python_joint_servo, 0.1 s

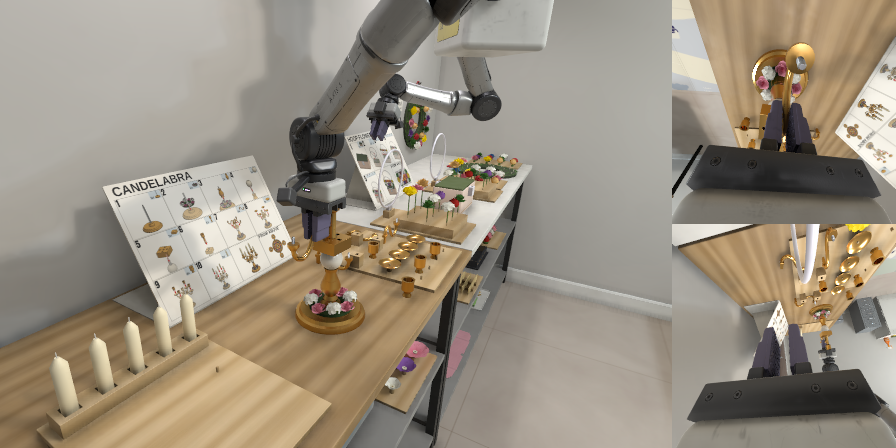R joints -38 23 12 140 52 -79 -49, 222 -255 301, 28 49 -82, -86 50 0, 15. L joints 66 62 -115 104 63 -49 -71, 377 374 202, 0 -1 -100, 82 -58 0, 9. Torso joints 633. Base. Camera 333 1071 473, 1 -94 -34, -100 -2 2
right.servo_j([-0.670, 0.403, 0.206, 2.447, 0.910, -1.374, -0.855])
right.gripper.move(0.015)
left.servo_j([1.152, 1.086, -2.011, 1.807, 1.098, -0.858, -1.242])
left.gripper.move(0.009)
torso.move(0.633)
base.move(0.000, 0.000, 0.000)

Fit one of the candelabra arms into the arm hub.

right.servo_j([-0.672, 0.404, 0.208, 2.447, 0.912, -1.374, -0.856])
left.servo_j([1.140, 1.078, -2.013, 1.808, 1.046, -0.860, -1.200])
left.gripper.move(0.000)
